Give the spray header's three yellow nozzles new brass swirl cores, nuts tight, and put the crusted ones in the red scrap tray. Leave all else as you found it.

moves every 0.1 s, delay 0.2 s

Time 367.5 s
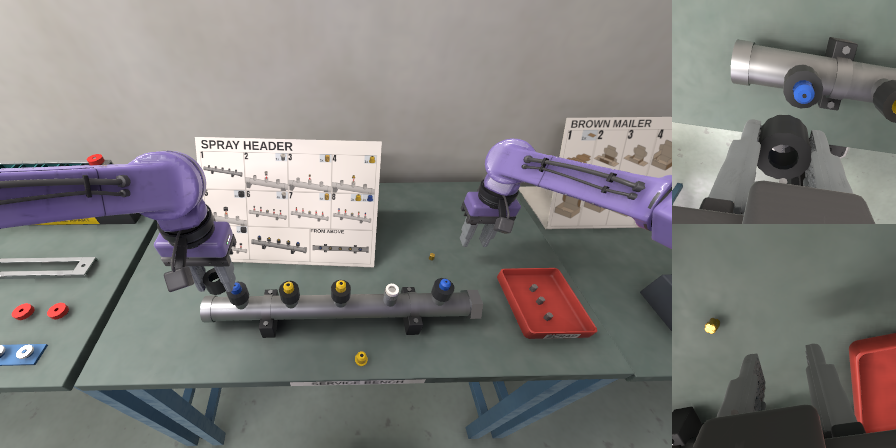C545 R575633368499600498600501501034e602555293 L449612322497600500600503500036e391531269 E500546

R465519506
R478525504
R489526502
R496523501
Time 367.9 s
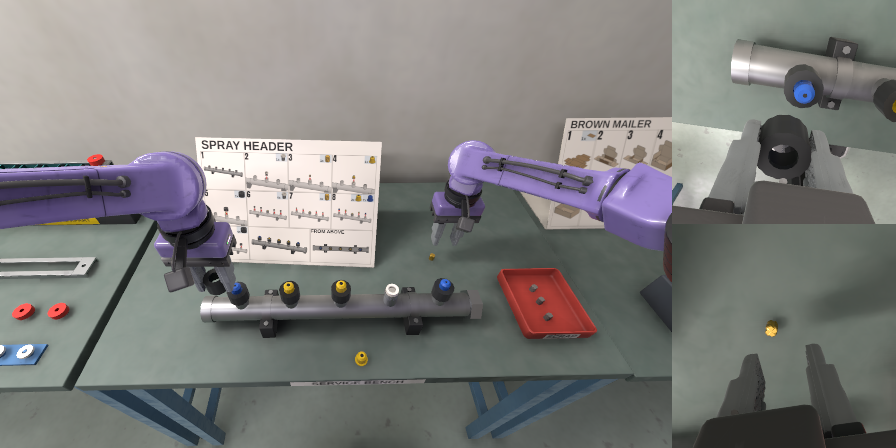C545 R563638370499600498600501501034e594557298 L449612322498600500600502500036e392531269 E500546

Re500510503
R500508500
hold
hold
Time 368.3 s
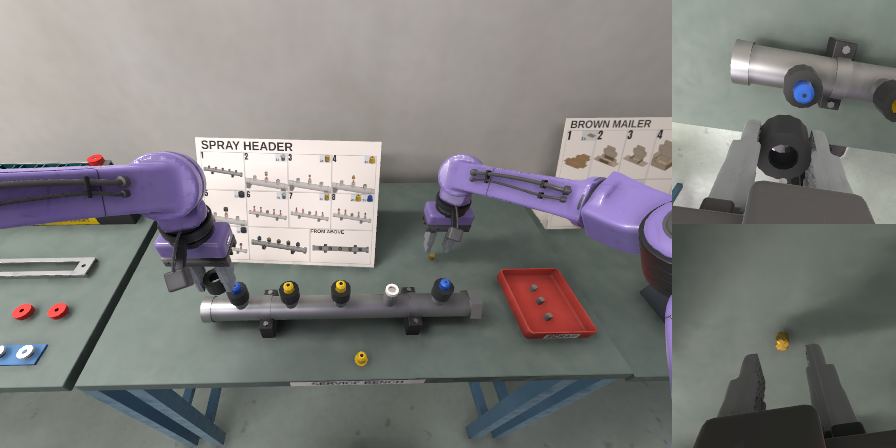C545 R561644371498600498600502501034e593560300 L449612322498600500600502500036e391531269 E500546

hold
R499504500
R499509500
R499514500
R500517500
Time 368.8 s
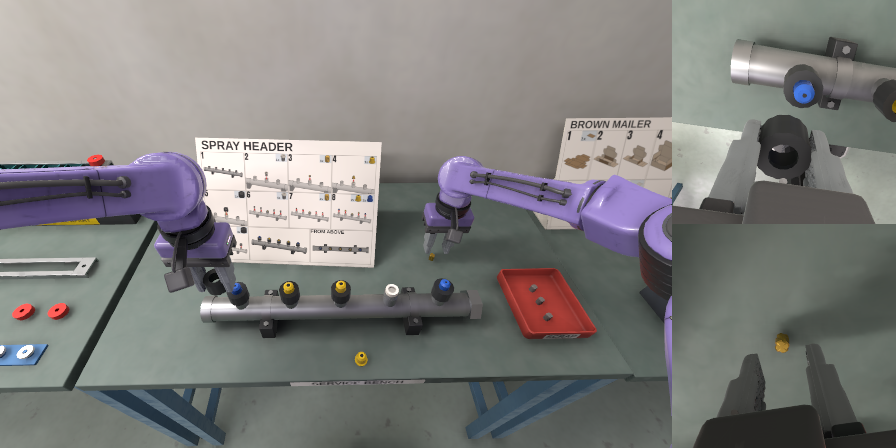C545 R561645371498600499600502501034e593561300 L449612322498600500600502500036e391531269 E500546

R500518501
R500516501
hold
R499506500
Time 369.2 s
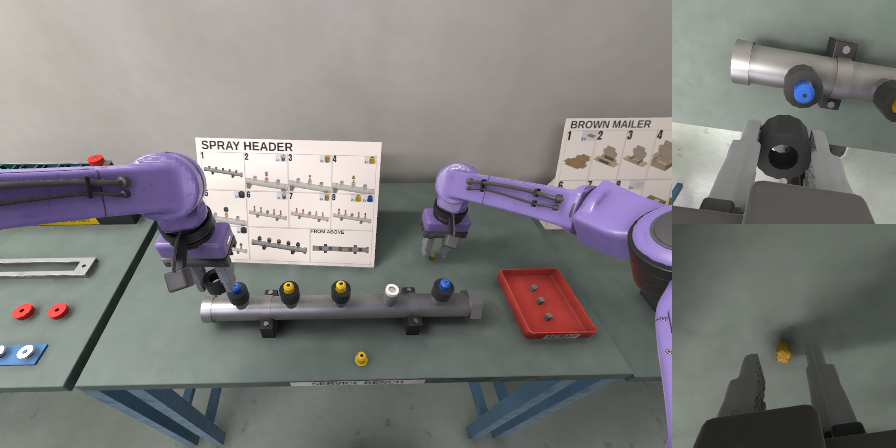C545 R561650371498600498600502500034e592563301 L449612322498600500600502500036e391531269 E500546

hold
hold
hold
R500500500500500500466
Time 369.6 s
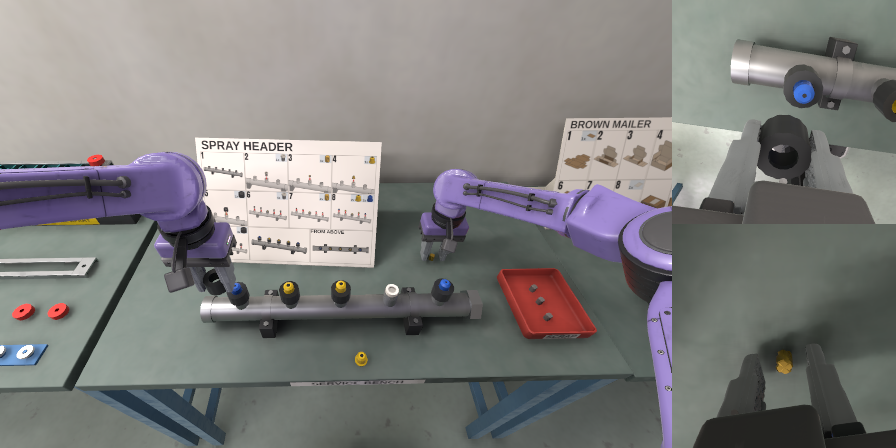C545 R561652371498600499600502501034e592564301 L449612322498600500600502500036e391531269 E500546

hold
hold
hold
hold
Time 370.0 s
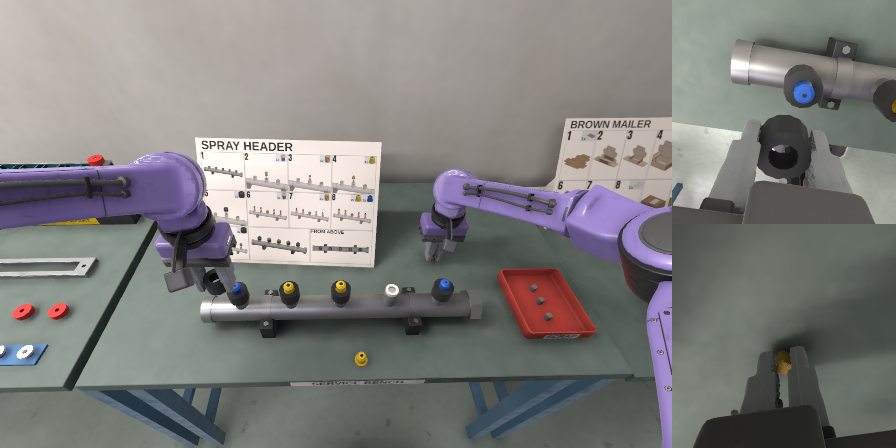C545 R561652371498600498600502501011e592564301 L449612322498600500600502500036e391531269 E500546

hold
R500494500
R500487500
R501477500
R500470500
R500462500e505484494
R500455499
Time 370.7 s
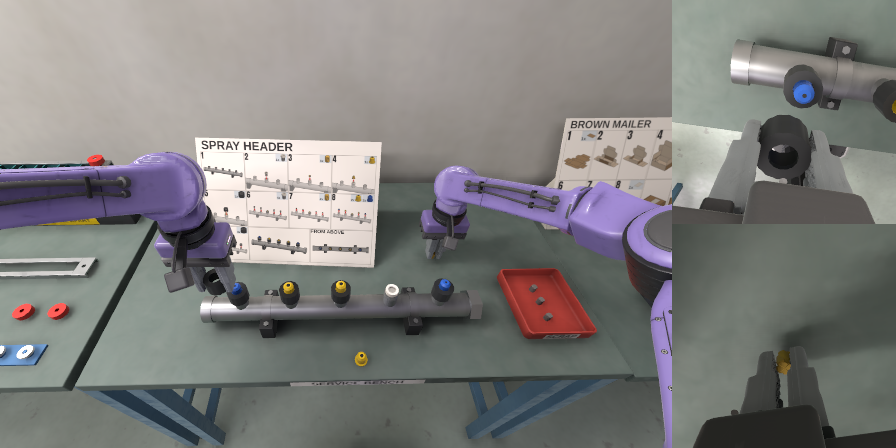C545 R561648371498600499600502500011e592561300 L449612322498600500600502500036e391531269 E500546

R497450496
R493447490
R486448480
R478451471e508470483
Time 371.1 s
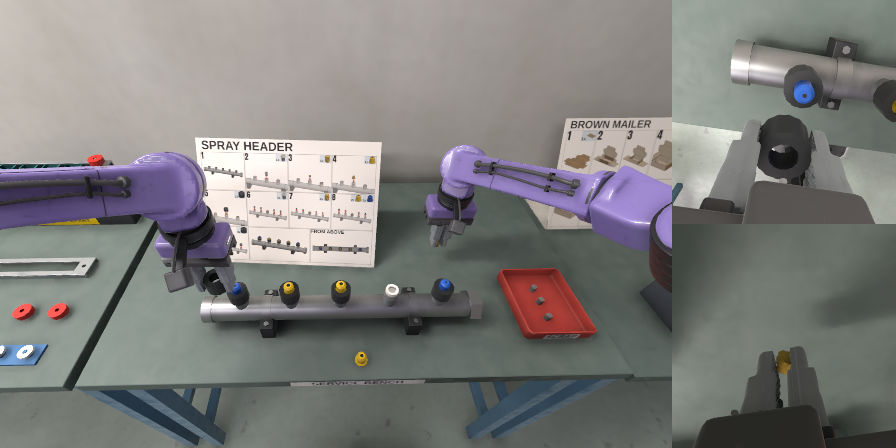C545 R560632370498600499600502501011e594554297 L449612322498600499600502500036e391531269 E500546

R471458462
R466466456
R462477453
R459487451e500479487
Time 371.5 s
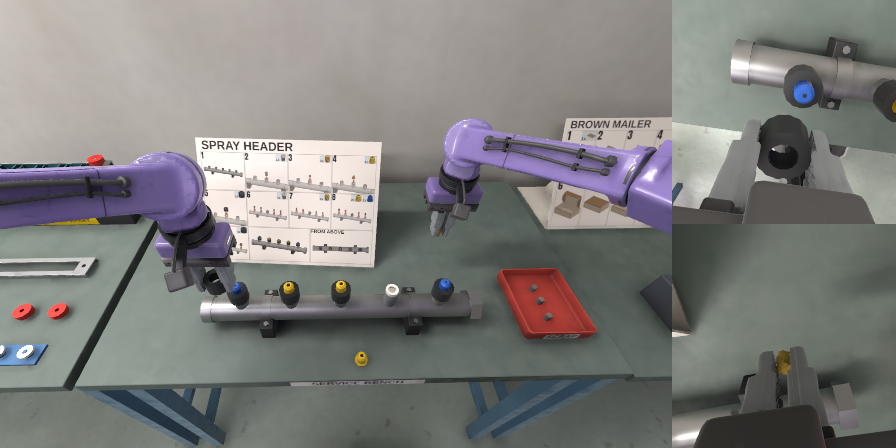C545 R554620362498600499600502500011e597544292 L449612322498600500600502500036e391531269 E500546

R458494451
R459497452499500500500
R461499455e493486495
R463501458
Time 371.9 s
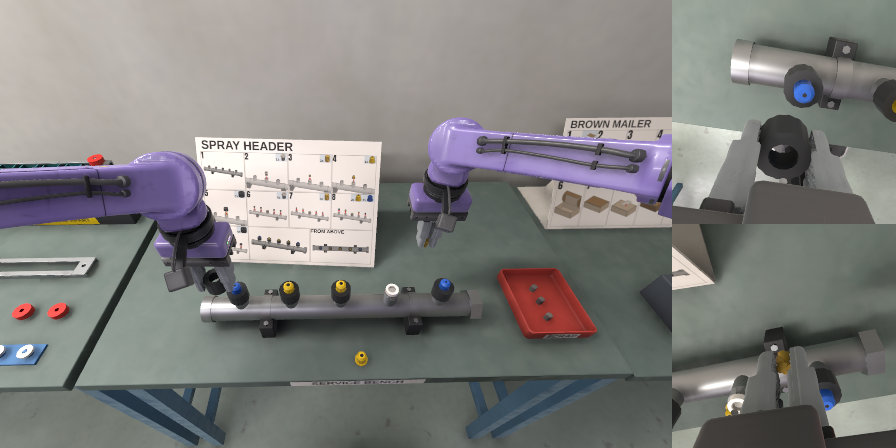C545 R542615347499600499600501501011e596537288 L449612322498600500600502500036e391531269 E500546

R468506464
R474512472
R484516482
R491517490
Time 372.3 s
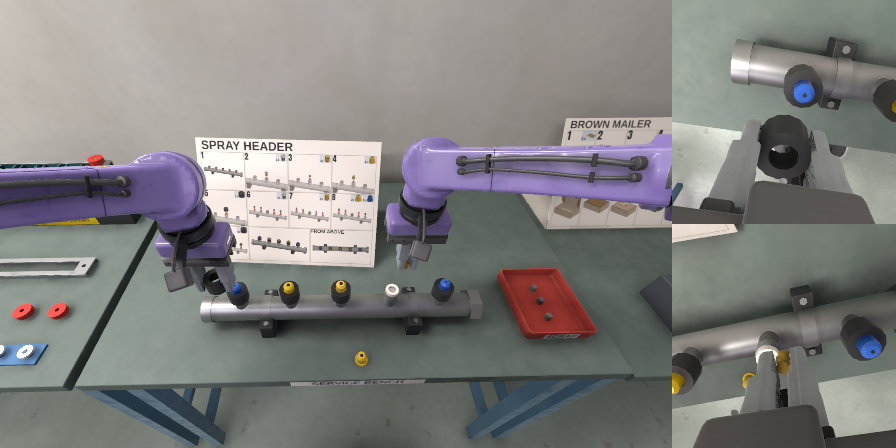C545 R531616335499600499600501501011e593534287 L449612322498600500600502500036e391531269 E500546

R497513496
R499508498
hold
hold
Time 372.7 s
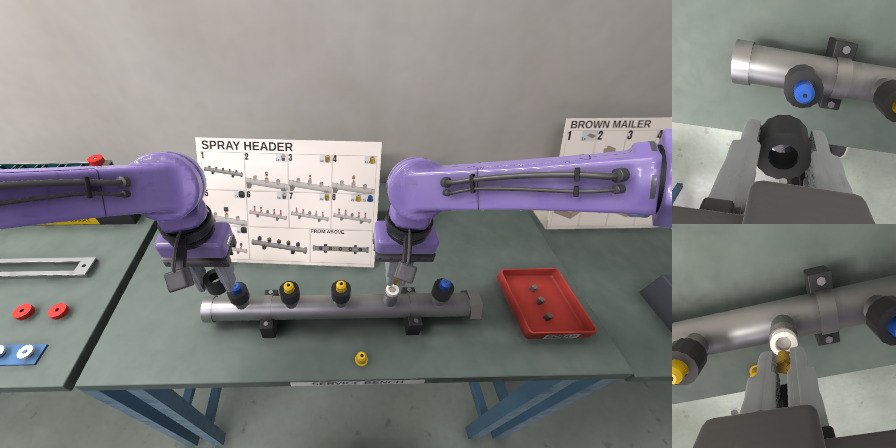C545 R528620331499600498600501501011e592535288 L449612322498600500600502500036e391531269 E500546

hold
R500503500
R501506501
R501508501
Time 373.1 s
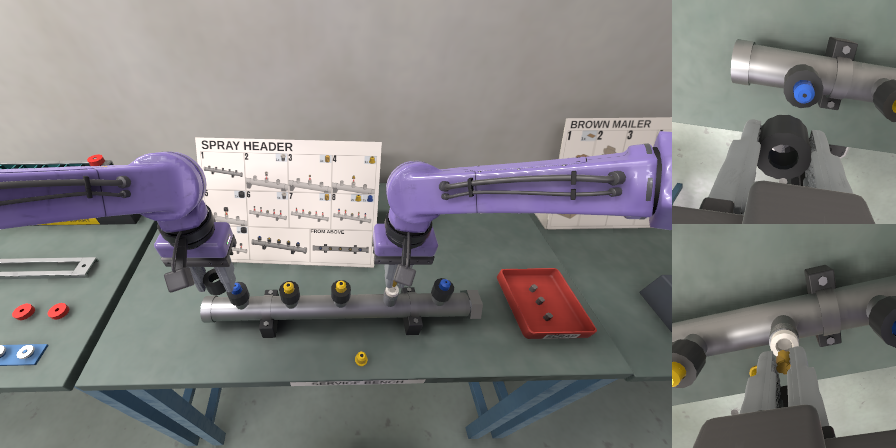C545 R528621331499600498600501501011e592535288 L449612322498600500600502500036e391531269 E500546

R500509501e501506503
R500508500
R500508500
R500507500
